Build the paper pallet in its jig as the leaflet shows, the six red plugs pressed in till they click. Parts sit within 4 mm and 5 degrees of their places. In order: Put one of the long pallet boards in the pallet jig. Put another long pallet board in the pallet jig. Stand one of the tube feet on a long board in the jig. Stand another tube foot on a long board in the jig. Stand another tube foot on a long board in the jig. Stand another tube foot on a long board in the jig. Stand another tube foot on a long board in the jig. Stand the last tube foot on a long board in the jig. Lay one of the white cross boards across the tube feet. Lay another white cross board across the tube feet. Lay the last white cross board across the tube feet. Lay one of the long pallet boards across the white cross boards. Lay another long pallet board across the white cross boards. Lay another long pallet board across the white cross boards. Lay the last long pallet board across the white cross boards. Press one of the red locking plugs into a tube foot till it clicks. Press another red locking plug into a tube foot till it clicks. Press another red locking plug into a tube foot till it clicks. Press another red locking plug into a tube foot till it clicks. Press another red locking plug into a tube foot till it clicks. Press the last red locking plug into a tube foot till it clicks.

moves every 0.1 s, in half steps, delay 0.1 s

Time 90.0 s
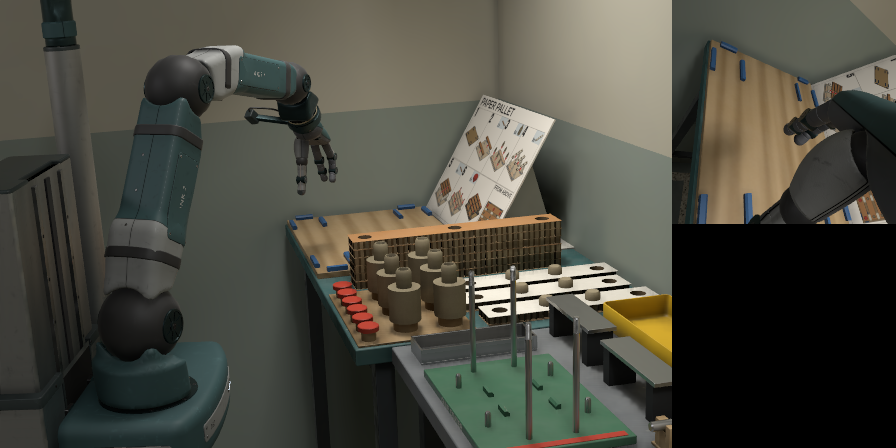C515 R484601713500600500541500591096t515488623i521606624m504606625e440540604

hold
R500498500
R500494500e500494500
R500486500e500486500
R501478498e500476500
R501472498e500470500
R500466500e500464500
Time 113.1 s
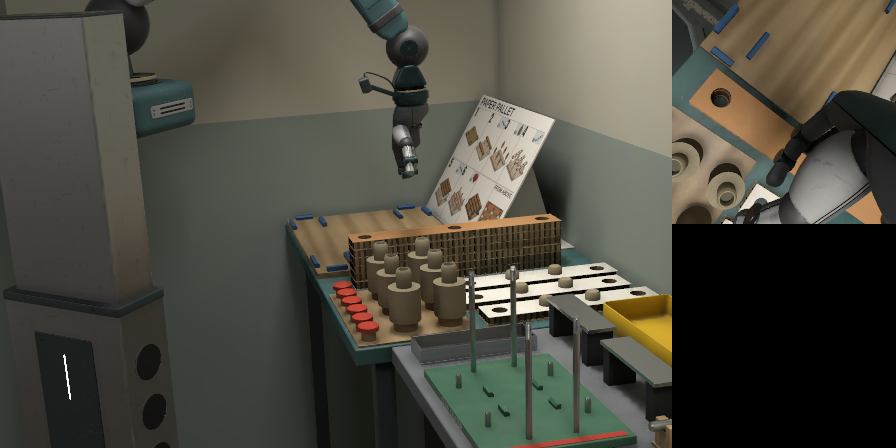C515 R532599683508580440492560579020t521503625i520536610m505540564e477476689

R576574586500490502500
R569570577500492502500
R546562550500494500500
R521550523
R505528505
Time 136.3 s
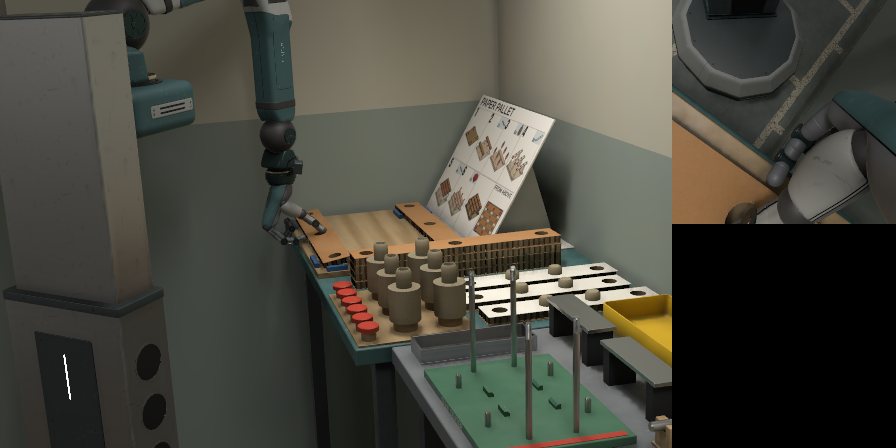C515 R474641748559580507420560490029t521494625i520537610m505540564e459494743

Rt499499499
Rt500499500
Rt499510502
Rt496508502
Rt496508502
Rt497508501
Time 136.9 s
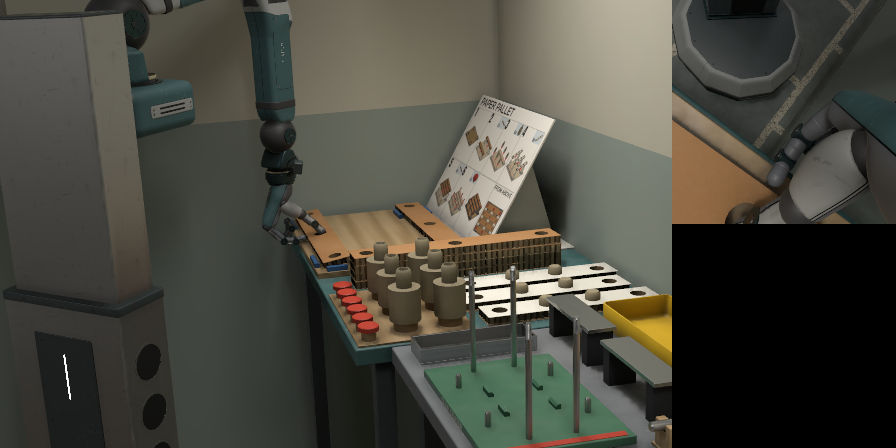C515 R474641748559580507420560490023t518501626i520537610m505540564e459494743

Rt499508501
Rt500508501
Rt501507501
Rt501508501
Rt501509501
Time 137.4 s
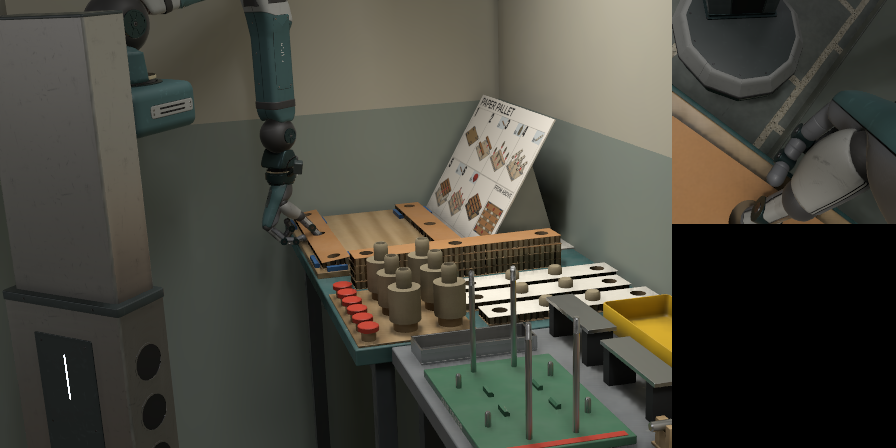C515 R474641748559580507420560490014t517510628i520537610m505540564e458494743

Ri500499499
Rt502508500
Ri500498498
Ri500497498
R496502501
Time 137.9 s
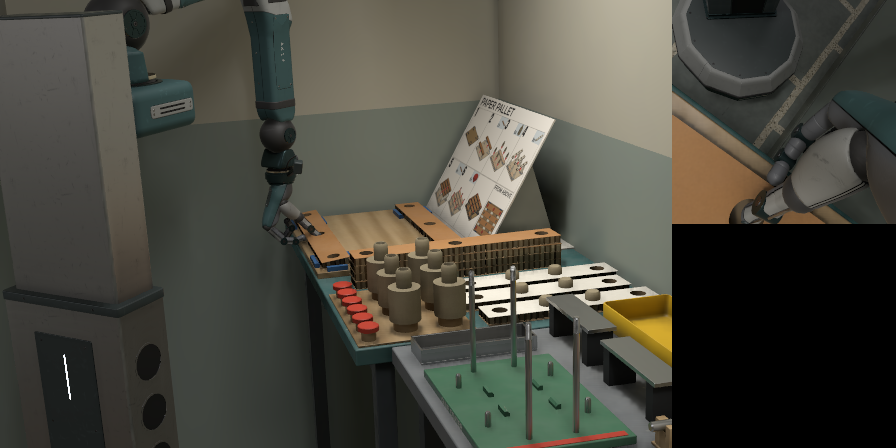C515 R474641748559580507420560490012t518512628i520537610m505540564e459494743

R494502503
R496502501
R498500498
hold
R500500500
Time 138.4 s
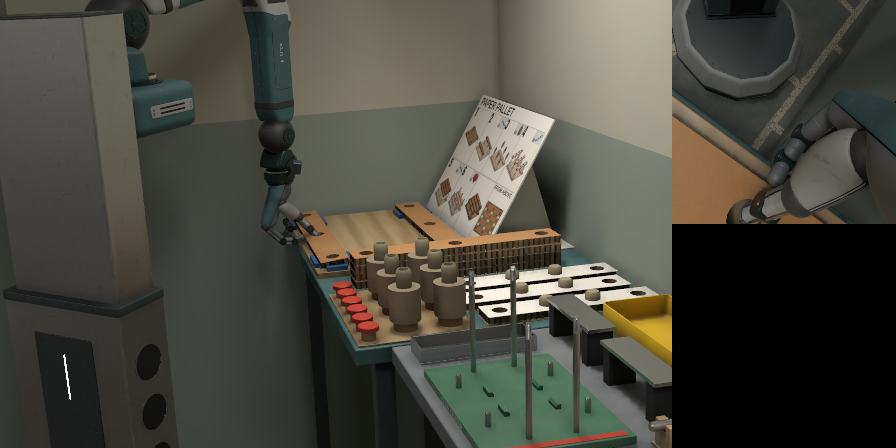C515 R473641748559580507420560490012t519511628i520536610m505540564e458494744

hold
hold
Rt503498499i500501500
hold
hold
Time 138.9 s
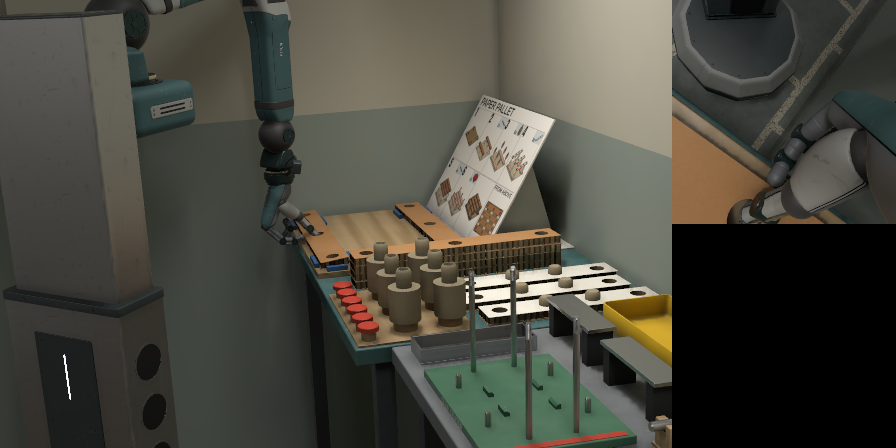C515 R473641748559580507420559490014t521510627i520537609m505540564e458494744

Rt503499500
Rt502500500i500499500
R502500500t501500500
Rt499501500
Rt499500500
Rt499500500
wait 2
R496500499
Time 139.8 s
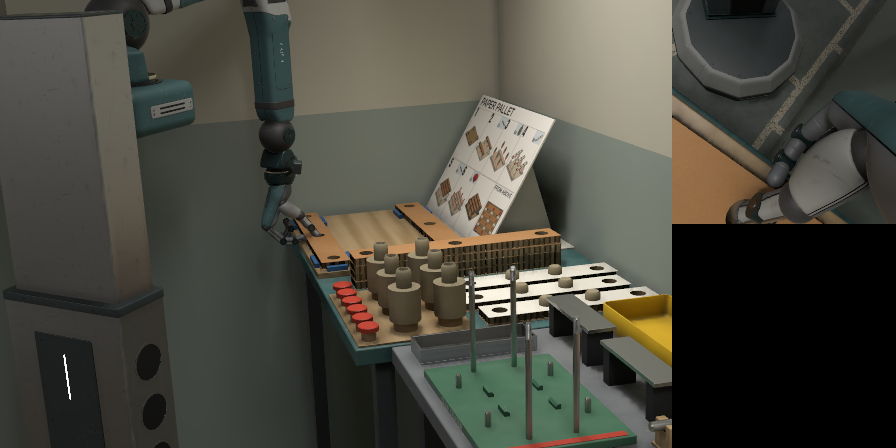C515 R473641748559580507420560490014t522509627i520536609m505540564e458494744

R494496499
R494478499
R496460499t501500500
R498452500
R500458500t500500499
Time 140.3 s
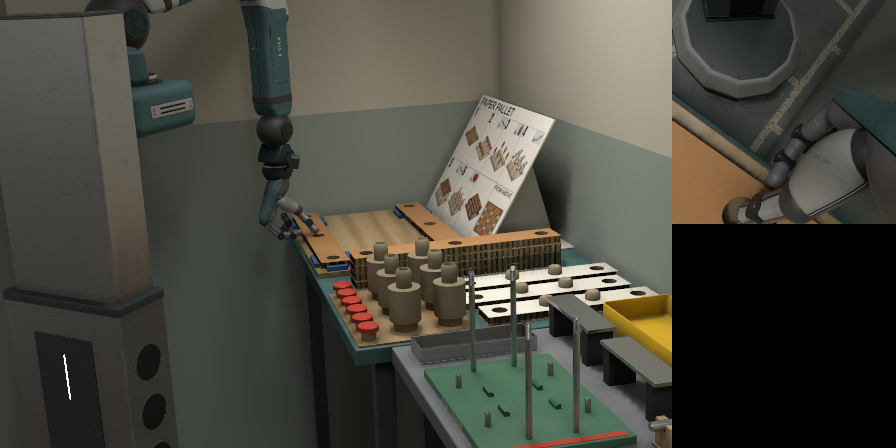C515 R472635748559580507420560490014t522509627i520536609m505540564e456488742

R502474500t499500500
Rt499500500
hold
hold
R500472500t493498498i501541516m500504536
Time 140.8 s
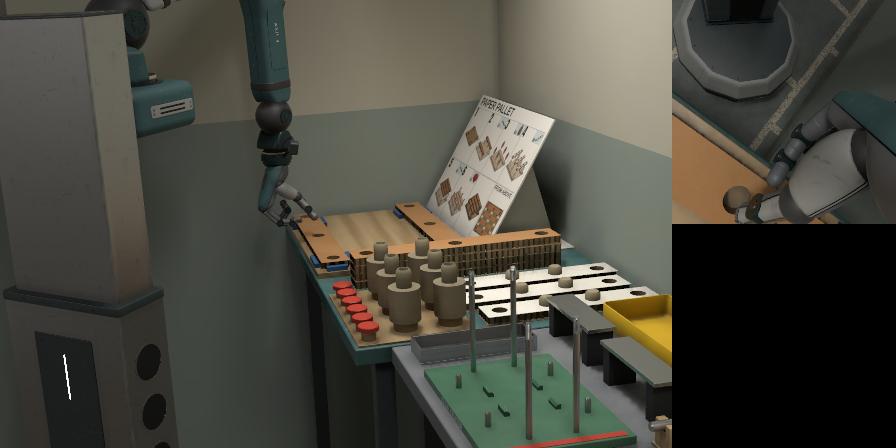C515 R472631748559580507420560490014t522509627i520536609m505540564e455484741

R500438500m499538561
R502402496500506500500t495499498
R508390487502518498500t498508499
R525422465507546495500i500503500
R542466443511572491500
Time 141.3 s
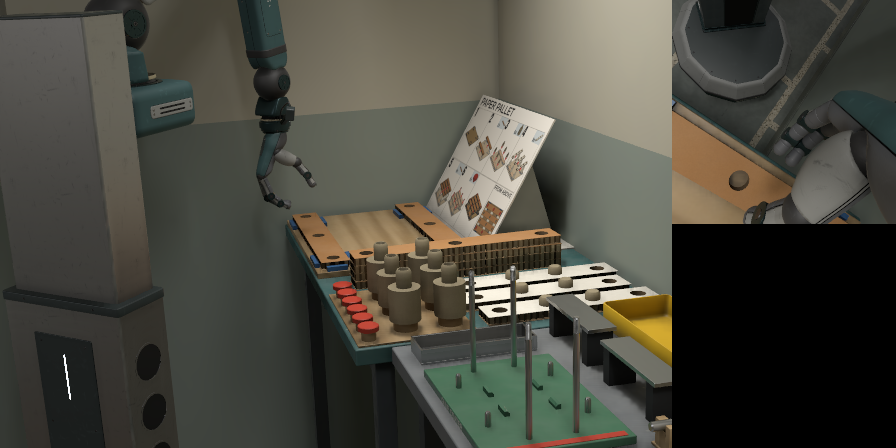C515 R473611746561579503421561498051t515511625i521577625m504577625e450469734

R554492428513588490500
R558498427515590490500
R556502427515590492500
R552504428515588492500
R553502430517588490500
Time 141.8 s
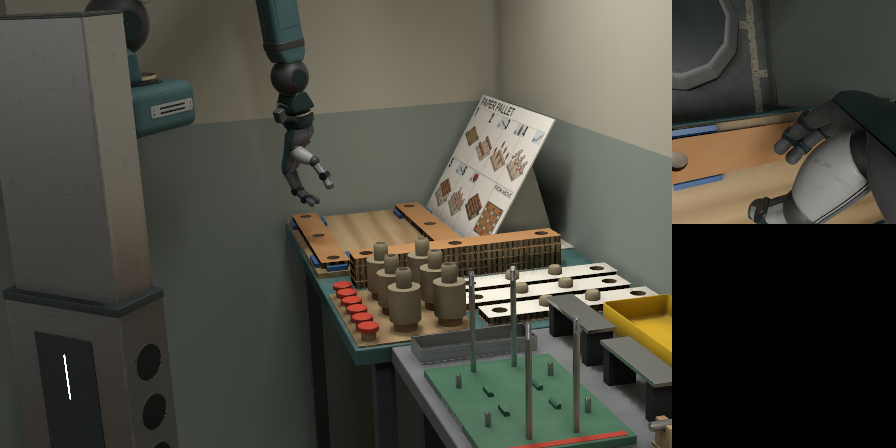C515 R488609725552577462455562564047t515516625i521577625m504578625e459465718

R555500431519588490500
R558500427519588490500
R558500423521588491500
R560498423522588489500
R561498421524586489500
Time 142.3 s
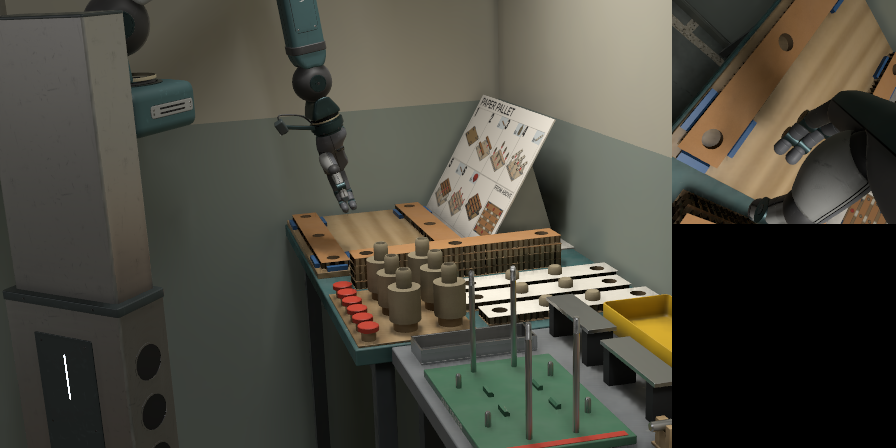C515 R501610706520583447523548585047t515516625i521577625m504578625e467466702

R561500419524586487500
R559504419526586487500
R559504417528584485500
R559502417528584484500
R558500413531584482500
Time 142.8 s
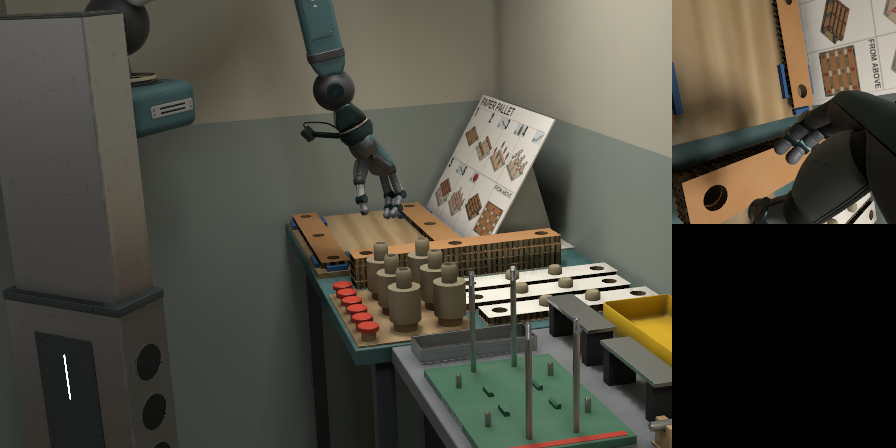C515 R516610686494593464583525551047t515516625i521577625m504578625e472469686

R556502412531582480500
R554500412531578478500
R549500416531572480500
R539500430527558481500
R527500451518540486500
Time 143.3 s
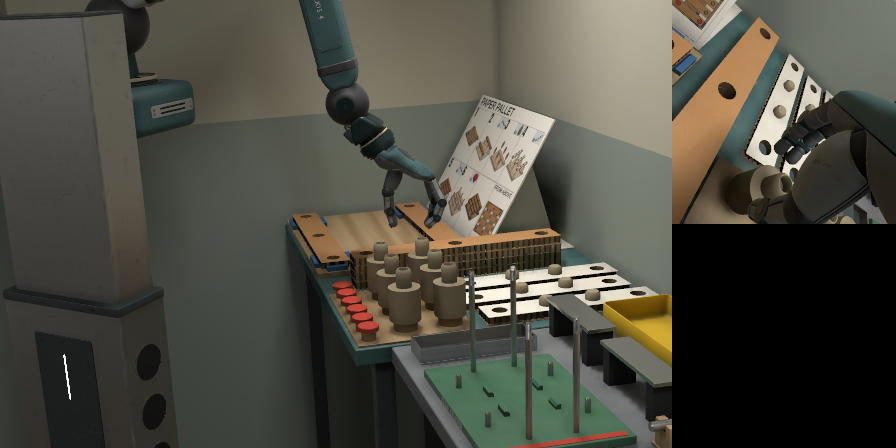C515 R529611666497600496600503491047t515516625i521577625m504578625e475474672

R514500474509520491500
hold
R500500498
R500500498500500500500
hold
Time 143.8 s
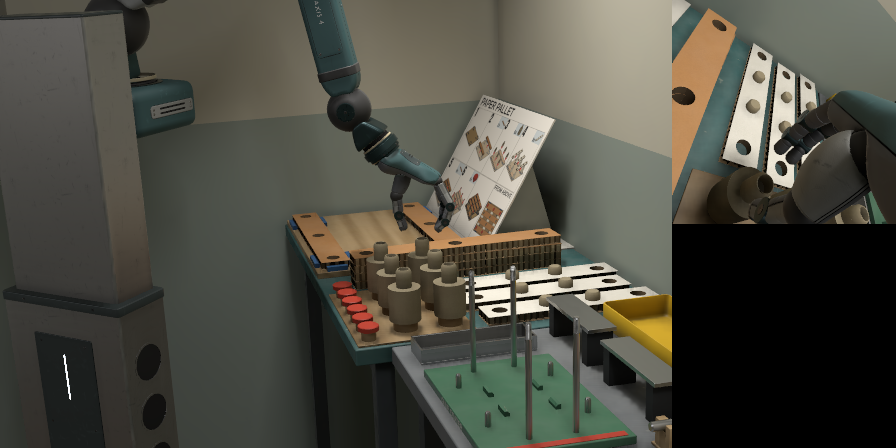C515 R531611663500600500598500482047t515516625i521577625m504578625e475475670

hold
R500518502
R500538502
R500546502
R502540502
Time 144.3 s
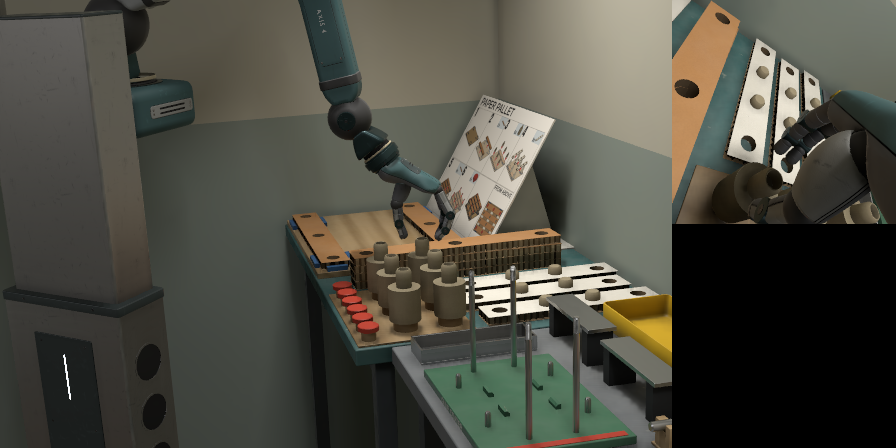C515 R531617663500600500598500481047t515516625i521577625m504578625e478480669

R500524502
hold
hold
R500500500
Rt500507500i500494500m500494500
R500500498t500513500i500488500m500488500
